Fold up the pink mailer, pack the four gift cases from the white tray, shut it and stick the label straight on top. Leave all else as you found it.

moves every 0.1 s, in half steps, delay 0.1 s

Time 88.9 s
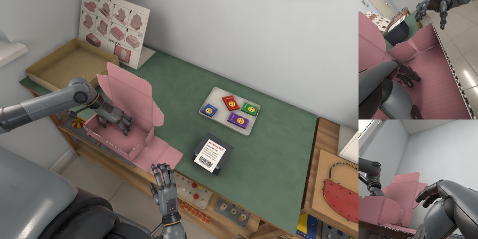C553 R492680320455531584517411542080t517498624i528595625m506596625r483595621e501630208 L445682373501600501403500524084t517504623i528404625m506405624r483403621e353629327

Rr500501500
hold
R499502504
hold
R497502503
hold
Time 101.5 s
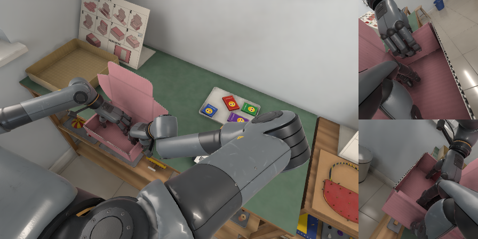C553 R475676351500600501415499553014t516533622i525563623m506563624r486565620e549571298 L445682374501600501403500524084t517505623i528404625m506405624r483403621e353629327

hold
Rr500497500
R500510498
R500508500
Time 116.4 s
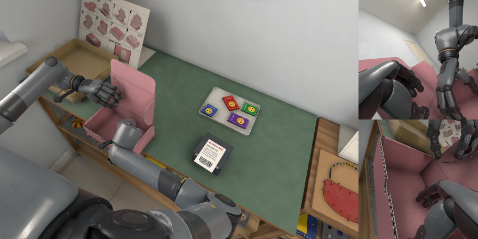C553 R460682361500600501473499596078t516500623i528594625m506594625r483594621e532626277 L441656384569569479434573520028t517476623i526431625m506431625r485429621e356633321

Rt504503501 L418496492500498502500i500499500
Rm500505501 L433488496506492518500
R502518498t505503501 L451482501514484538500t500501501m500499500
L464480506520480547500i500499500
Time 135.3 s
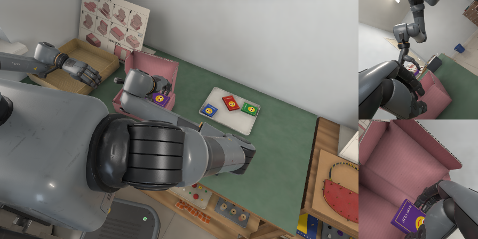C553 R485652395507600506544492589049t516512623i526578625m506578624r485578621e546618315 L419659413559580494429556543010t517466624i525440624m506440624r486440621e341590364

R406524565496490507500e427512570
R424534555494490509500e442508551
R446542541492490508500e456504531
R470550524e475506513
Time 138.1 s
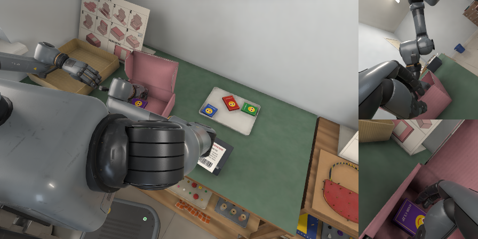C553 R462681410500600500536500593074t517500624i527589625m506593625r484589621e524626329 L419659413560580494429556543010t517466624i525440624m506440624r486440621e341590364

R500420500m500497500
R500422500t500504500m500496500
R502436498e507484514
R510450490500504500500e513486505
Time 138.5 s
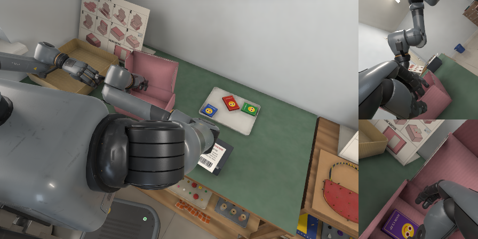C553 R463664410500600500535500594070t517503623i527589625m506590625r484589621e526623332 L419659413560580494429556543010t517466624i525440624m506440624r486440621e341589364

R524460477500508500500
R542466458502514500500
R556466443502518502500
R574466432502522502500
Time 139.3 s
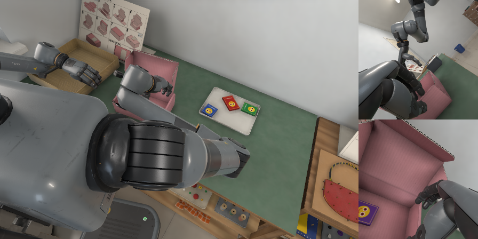C553 R490650390497600504560498580070t517503623i527589625m506590625r484589621e543622314 L419659413560580494429556543010t517466624i525440624m506440624r486440621e341589364

R628518495498524500500t499501500e543472436
R626528515500522498500e533472452
R621532529503520497500e523474470
R617534538503518497500e516482485
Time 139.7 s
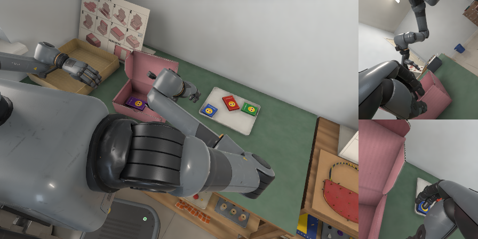C553 R521655392498600505574498567069t516504623i527589625m506590625r484589621e554615298 L419659413560580494429556543010t517466624i525440624m506440624r486440621e341589364

R615536546503518497500t500501500e509488498
R612536551505518497500e503494513
R611534555502520498500r500499500e498498526
R610532557500522498500i500499500m500499499e491502541
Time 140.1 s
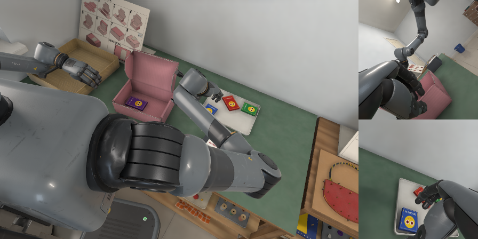C553 R542662402500600506582497558069t516504623i527589625m506590625r484589621e555613299 L419659413560580494429556543010t517466624i525440624m506440624r486440621e341589364

R610530559498524498500t500501500i500499500m500500499e484502554
R604530556496526499500m500499500e480502563
R596528550494528501500e474500570
R577524540494524501500e475496566
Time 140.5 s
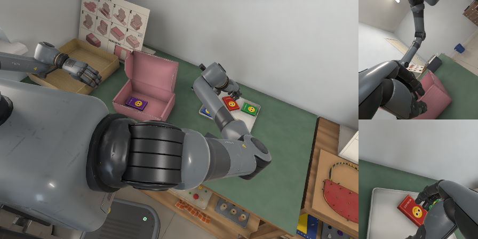C553 R566669414500600503591498541067t517505623i527588625m506589624r484589621e552613310 L419659413559580494429556543010t517466624i525440624m506440624r486440621e341589364

R559516531496518499500
R531508517
R509502506500502498500
hold
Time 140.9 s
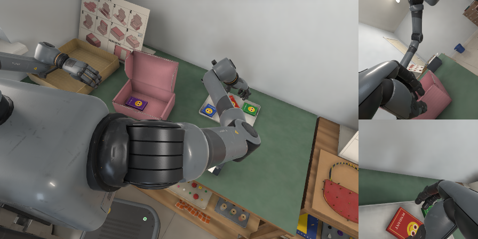C553 R577672420500600500595500530067t517505623i527588625m506589625r484589621e548612321 L419659413560580494429556543010t517466624i525440624m506440624r486440621e341589364

hold
R498522500
R501542496
R501544496
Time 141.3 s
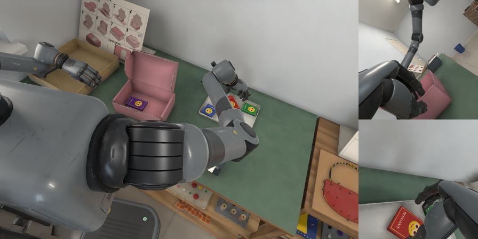C553 R577675420500600500595500531067t517505623i527588625m506588625r484589621e547613322 L419659413560580494429556543010t517466624i525440624m506440624r486440621e341589364

R500534498
R500526498
R500518498
R498514498
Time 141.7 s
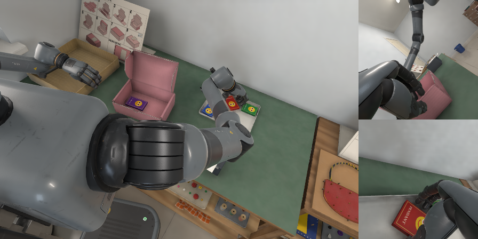C553 R577681419501600501595499530067t517505623i527588625m506588624r484589621e545615322 L419659413560580494429556543010t517466624i525440624m506440624r486440621e341589364

hold
R500514498498500502500t500505500i500495500m500495500r501495500
hold
Rt500506500i500495500m500490500r500495500
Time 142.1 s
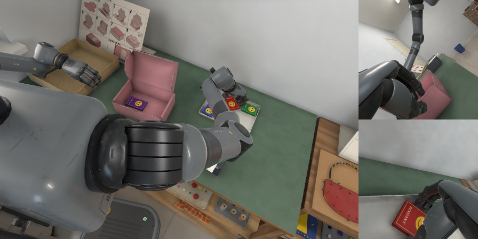C553 R578681419500600500595500530065t516505623i527586625m506588624r484586621e545615323 L419659413560580494429556543010t517466624i525440624m506440624r486440621e341590364

Ri500495500m500495500r500495500
Rt500511500i499490500m500492500r501490500
Rt500513500i499489500r501493500
R498508498t501513500i500495500r500495500
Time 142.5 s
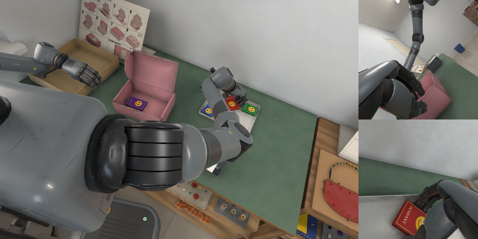C553 R577681419500600501595500530054t516509623i527580625m506579624r485578621e545615323 L419659413560580494429556543010t517466624i525440624m506440624r486440621e341590364

R498500498t501501500i500499500m500501500r500500501
R500486498t501508500i500495500m500498500r500499500
R502468500t501516498i499490498m500495499r500497499
R500454500t501522497i499488498m500493499r500496499
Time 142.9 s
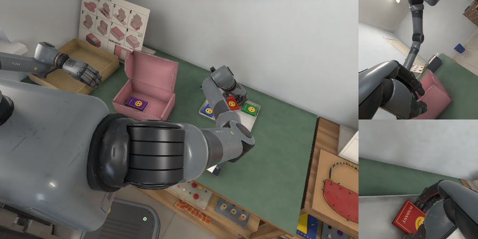C553 R577679419500600500595500531051t517511624i526579625m506579625r485577621e545615322 L419659413560580494429556543010t517466624i525440624m506440624r486440621e341590364

R500448500t501522497
R500460500t501523497i499487498m500493499
hold
R500498500
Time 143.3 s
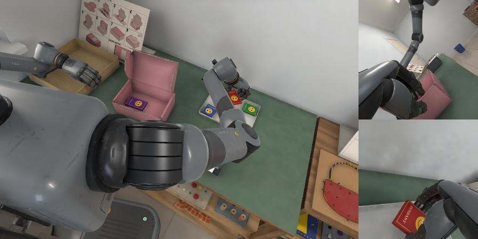C553 R577670419500600500595500531049t516512624i526578625m506577625r485577621e548612321 L419659413560580494429556543010t517466624i525440624m506440624r486440621e341589364

hold
hold
R471490483500490500500e516496473
R440480466500480502500e528496447
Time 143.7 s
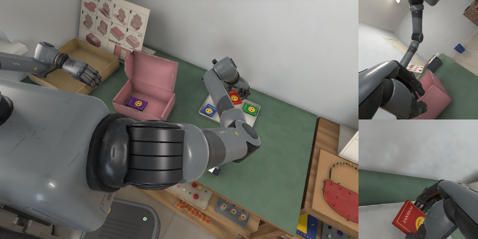C553 R577670419500600500595500532049t516512624i526578625m506577625r485577621e548612321 L419659413560580494429556543010t517466624i525440624m506440624r486440621e341589364

R419472451499474504500e531496435
R404466444499468504500
R394462440497466503500
R389464439496466501500
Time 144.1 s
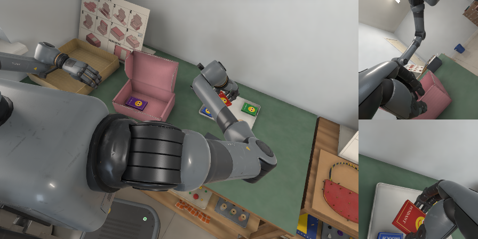C553 R558664408499600499586501551049t516512624i526578625m506577625r485577621e554611307 L419659413560580493429556543010t517466624i525440624m506440624r486440621e341590364

R386466440494470501500
R383466444494472499500e507494477
R378466451495474497500e501500496
R374470458497476497500e489512514
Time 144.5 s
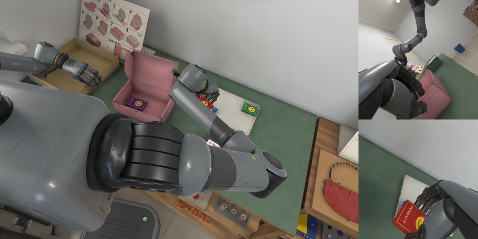C553 R533656394501600496572502569049t516512624i526578625m506577625r485577621e557610298 L419659413560580494429556543010t517466624i525440624m506440624r486440621e341590364

R369474473501476496500e479524532
R369478490503476495500e469530548
R372482507507474495500e460532559
R385490522511474496500e458528560
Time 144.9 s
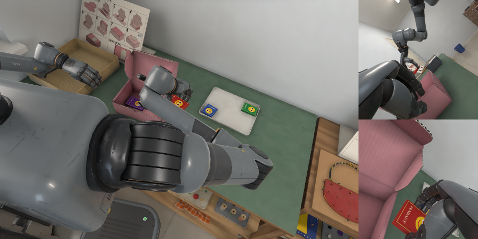C553 R505651389505600499558498581049t516512624i526578625m506577625r485577621e553615304 L419659413560580494429556543010t517466624i525440624m506440624r486440621e341589364

R405506532510476500500e464520551
R428518537506478501500
R456532540499480506500
R482546537494482509500
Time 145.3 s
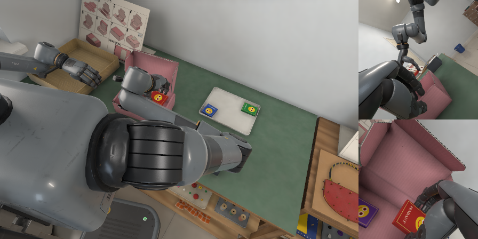C553 R486653396506600505543493590049t516512624i526578625m506577625r485577621e544619316 L419659413560580494429556543010t517466624i525440624m506440624r486440621e341589364

R498558526494488509500
R507566516494492507500
R509572506
R504576501e494510489
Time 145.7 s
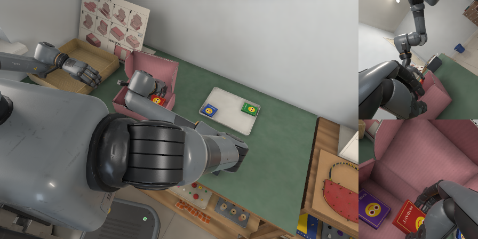C553 R485666402501600500536500593049t516512624i526578625m506578625r485576621e542621317 L419659413560580494429556543010t517466624i525440624m506440624r486440621e341589364

R500572498500500500500
R500562498
R502544498
R502526498
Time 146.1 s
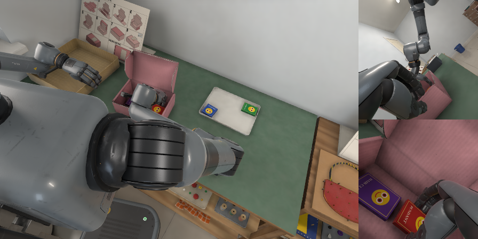C553 R485681402501600500536500593049t516512624i526578625m506578625r485575620e540624315 L419659413560580494429556543010t517466624i525440624m506440624r486440621e341589364

R500516498
hold
hold
hold
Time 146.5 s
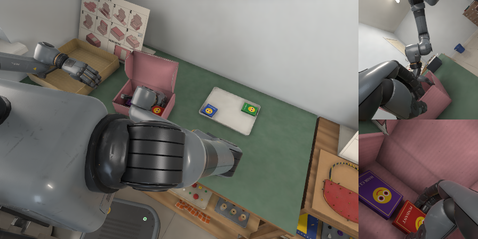C553 R485682402501600501536499593049t516512624i526577625m506577625r485575620e539624315 L419659413560580494429556543010t517466624i525440624m506440624r486440621e341589364

Rt501512499i500494499m500496499r500499500
Rt500501500i500501500m500500501r500499500
Rt500499500m500501500r500501500
Rt500498500i500501500m500502500r500502500
Rt500498500i500502500m500503500r500502500
Rt500497500i500503500m500503500r500503500
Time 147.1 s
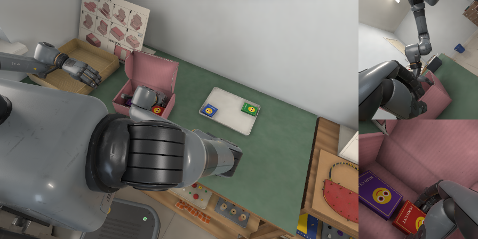C553 R485682402501600500536499593053t516510623i527579625m506579625r485577620e540624315 L419659413560580494429556543010t517466624i525440624m506440624r486440621e341589364

Rt501493500i501508500m500509500r499510501
Ri501508500m500510500r499511501
Rt501492500i500504500m500510500r499507501
Rt501492500m500507500r500501500
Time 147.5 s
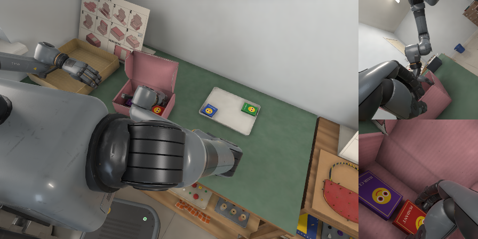C553 R485682402500600500536500593063t516508624i527587625m506588624r484588621e540624315 L419659413560580494429556543010t517466624i525440624m506440624r486440621e341589364

Rt501492500
Rm500502500
R501502494t501491499i500502500m500503500r500502500
R501488496t501491499
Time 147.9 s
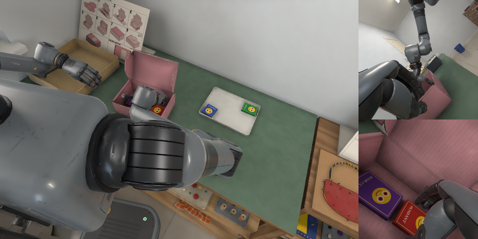C553 R485682402500600500536500593071t517502624i527587625m506592624r484587621e540624315 L419659413560580494429556543010t517466624i525440624m506440624r486440621e341589364

R500460498500500500500t500498500i500502500
R502426500t500504500m500498500r500501500e516480510
R500410500t500506500m500497500e519476514
R499408496500500498500t500504500m500497500e515478516
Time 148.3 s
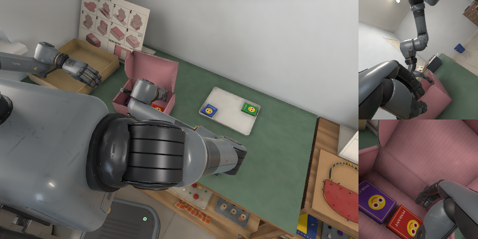C553 R485668402500600500535500594072t517502623i527589625m506592624r484589621e543621316 L419659413560580494429556543010t517466624i525440624m506440624r486440621e341589364

R498418481500496492500e514480511
R496428460499492485500e515482505
R509440451500492482500e519482496
R527456453500494484500e528478484
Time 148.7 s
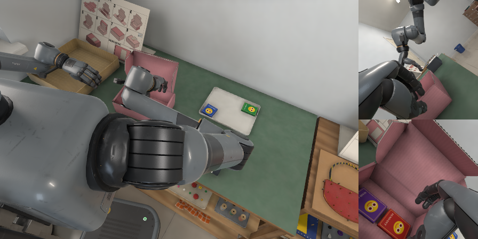C553 R486652394509600501531496595070t517503623i527589625m506590624r484589621e546617317 L419659413560580494429556543010t517466624i525440624m506440624r486440621e341590364

R551472462497494487500
R576486472496498491500
R596496480497500493500t499501500m500499500
R611506488497504495500
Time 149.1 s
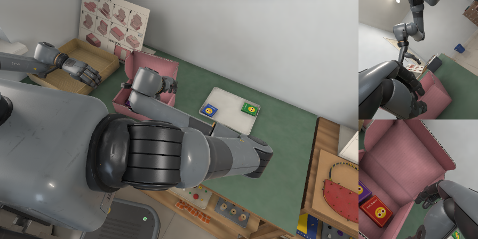C553 R498648388516599500529495596070t517503623i527589625m506590624r484589621e554612310 L419659413560580494429556543010t517466624i525440624m506440624r486440621e341590364

R620512496498506498500e546434432
R626516503500506500500e538428437
R629520510502508500500i500499500e527438444
R626524515503510503500e515454458
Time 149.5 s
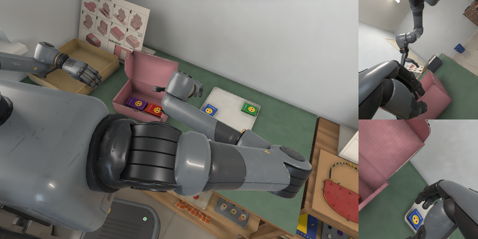C553 R525651388517598499532496595069t516504623i527589625m506589624r484589621e564598295 L419659413560580494429556543010t517466624i525440624m506440624r486440621e341589364

R626526522503510503500t500501500m500499500r500499500e510464472
R623528527505510505500e506478483
R622530531507510506500e501494494
R621532535507510506500e499504506
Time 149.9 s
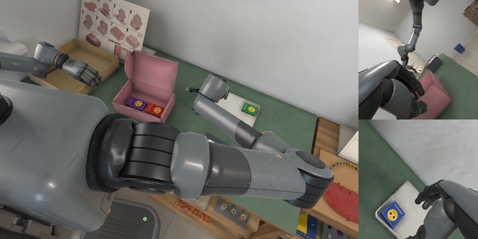C553 R552657394514599500539495592067t516505623i527588625m506589624r484589621e566590288 L419659413560580494429556543010t517466624i525440624m506440624r486440621e341589364

R621536537505508507500t500501500i500499500m500499500r500499500
R619538538502506509500
R613538537500506510500t500501500i500499500m500499500r500499500
R607536536500504510500i500499500m500499500
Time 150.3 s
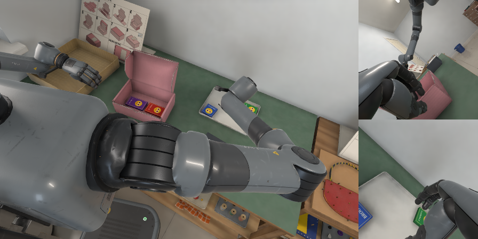C553 R579665403507600501545496589066t517505623i527588625m506588624r484588621e566592292 L419659413559580494429556543010t517466624i525440624m506440624r486440621e341589364

R592532530498502508500t500501500r500499500
R574528525499502506500
R550518517
R519508508500500500500
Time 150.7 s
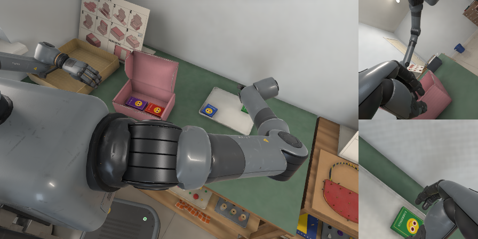C553 R598671409500600501547500588064t517506623i527587625m506587624r484587621e563596305 L419659413559580494429556543010t517466624i525440624m506440624r486440621e341589364

hold
hold
hold
R498524502
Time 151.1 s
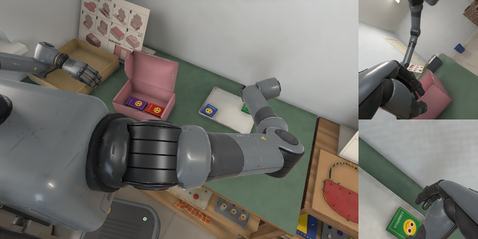C553 R599671410500600500547500588064t517506623i527587625m506587624r484587621e562596306 L419659413560580494429556543010t517466624i525440624m506440624r486440621e341589364

R497544503
R497544503
R498534502
R498524500
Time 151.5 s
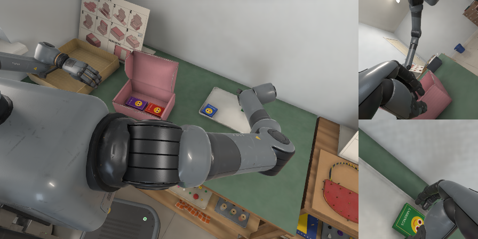C553 R598680410500600500547500588064t517506623i527587625m506587624r484587621e560601308 L419659413560580494429556543010t517466624i525440624m506440624r486440621e341589364

R498520500
hold
hold
Rt500507501i500495500m500495501r500495500
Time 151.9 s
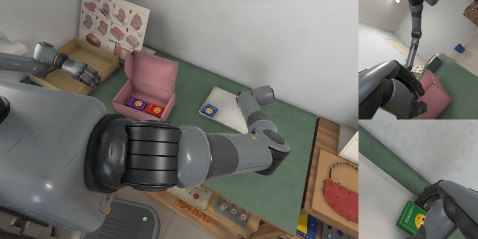C553 R598681410500600501547499588064t516506623i527587625m506586624r484587621e559602309 L419659413560580494429556543010t517466624i525440624m506440624r486440621e341589364

R500512498
Rt501513500i499490500m500491500r501491500
Ri499489500m500489500r501489500
R502508498t501511500i500495500m500495500r500495500
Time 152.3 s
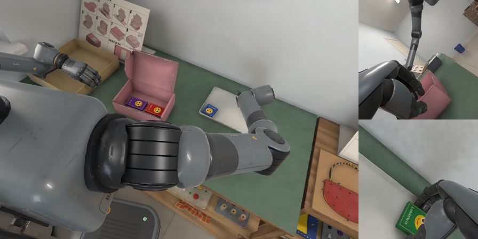C553 R598681410500600500547499588054t516509624i526579625m506579625r484580621e559602309 L419659413560580494429556543010t517466624i525440624m506440624r486440621e341589364

R502500500t501503500i500499500m500500499r500499500
R502486500t501512499i500496499m500499499r500499500
R502466500t501520498i499490499m500495499r500498499
R500452500t501522497i499488498m500494499r500497499
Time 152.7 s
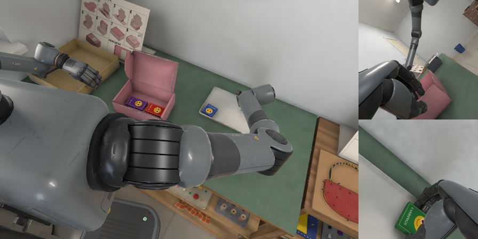C553 R598679410500600500547500588051t517511624i526578625m506578624r485578621e560602308 L419659413559580494429556542010t517466624i525440624m506440624r486440621e341589364

R498450500t501523497i499486498m500492499
R500460500e512474490
Re508482500
R500496500
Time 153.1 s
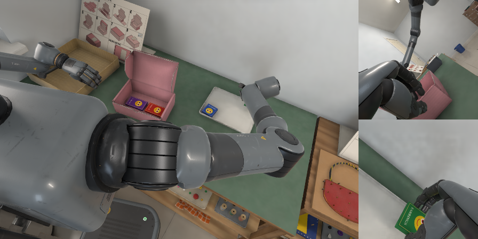C553 R598670410501600501547499588049t516511624i526577625m506577625r485577621e562596306 L419659413560580494429556543010t517466624i525440624m506440624r486440621e341589364

hold
hold
hold
hold
